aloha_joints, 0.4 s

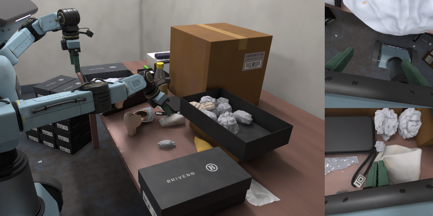R joints 88 -12 -103 32 -111 61 43, 684 18 690, 57 -7 -82, 11 -98 17, 2. L joints 116 60 -87 122 -65 105 -115, 330 259 884, 0 0 -100, 0 -100 0, 110. Torso joints 21. Camera 186 -937 1268, 39 80 -46, 90 -43 2
[2.031, 1.055, -1.514, 2.123, -1.127, 1.830, -2.010, 1.00, 1.530, -0.204, -1.798, 0.550, -1.930, 1.067, 0.755, 0.02, 0.021]

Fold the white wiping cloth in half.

[2.030, 1.056, -1.514, 2.123, -1.127, 1.830, -2.010, 1.00, 1.530, -0.203, -1.798, 0.551, -1.930, 1.067, 0.755, 0.23, 0.021]
